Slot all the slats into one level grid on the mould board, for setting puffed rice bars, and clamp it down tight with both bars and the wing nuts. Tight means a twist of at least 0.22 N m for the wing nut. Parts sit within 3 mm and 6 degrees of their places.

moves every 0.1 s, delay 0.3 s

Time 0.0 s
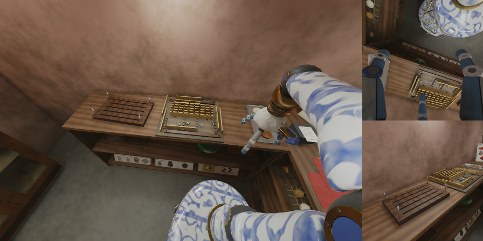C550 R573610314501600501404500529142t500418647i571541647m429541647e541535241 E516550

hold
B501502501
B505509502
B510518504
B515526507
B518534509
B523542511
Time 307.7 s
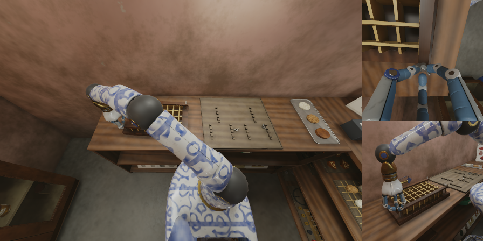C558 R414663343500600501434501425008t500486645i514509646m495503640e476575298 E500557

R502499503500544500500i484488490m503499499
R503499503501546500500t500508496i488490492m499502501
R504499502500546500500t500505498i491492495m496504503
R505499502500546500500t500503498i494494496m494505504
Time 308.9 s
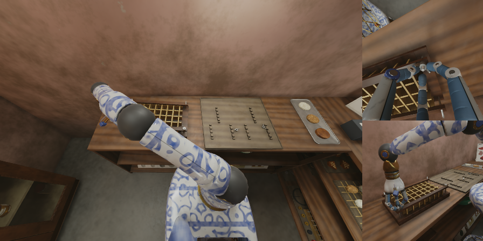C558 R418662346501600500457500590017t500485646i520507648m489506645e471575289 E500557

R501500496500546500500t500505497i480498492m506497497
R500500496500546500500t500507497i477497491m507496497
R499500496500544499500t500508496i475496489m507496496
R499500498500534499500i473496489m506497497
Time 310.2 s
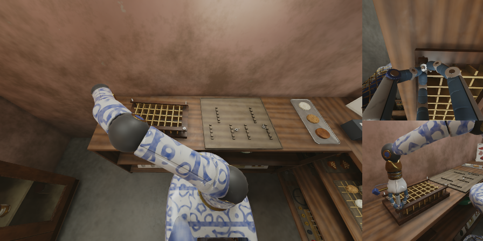C558 R419662343500600499555501583008t500490643i521505648m496503641e469575283 E500557

R499496506501445500500t500499500i503500500m498501500e505498510
R498488505500448500500t500499500i503500500m498502500e505497508
R497480504500454500500t500497500i504501500m496502501e507495508
R502481502500470500500t500495501i500502500m493504503
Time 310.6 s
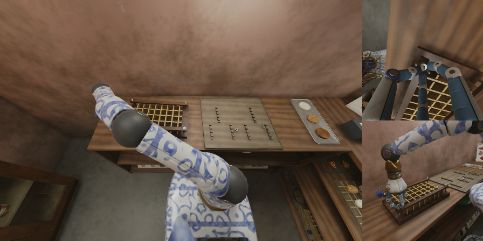C558 R419662345501600500503500600011t500488644i521507648m496503641e471574287 E500557

R508487500500486500500t500494502i497503499m491504504
R519494498500493500500t500494502i496503499m491504504
R531498497500494500500i496502499m493503503
R545499497500492500500
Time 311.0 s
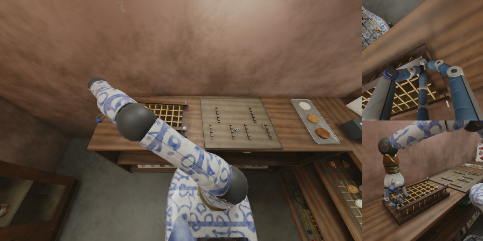C558 R419655346501600500450500587019t500484645i524508648m491506643e475570289 E500557

R554499497500490499500
R561499496500488499500t500499500
R564499496500488499500m499501500
R566499496499488499500e533473495
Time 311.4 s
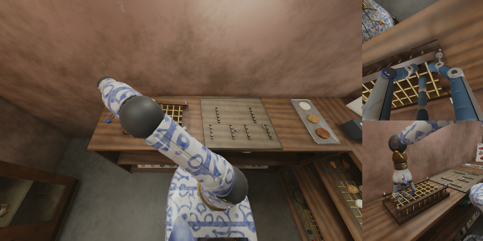C558 R434654345500600501441500581026t500480646i519511647m483510646e484558286 E500557

R566499496499488499500e533476495
R565499495500487499500e534479495
R566499495500487499500
R563499496500489499500
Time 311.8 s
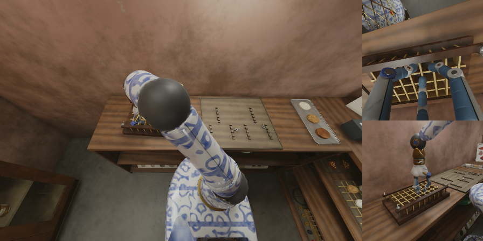C558 R460654342500600501427500569027t500479646i519511647m482510646e499546284 E500557

R562500497499491499500
R554501497499493498500
R545501497500493498500
R532501498500493499500
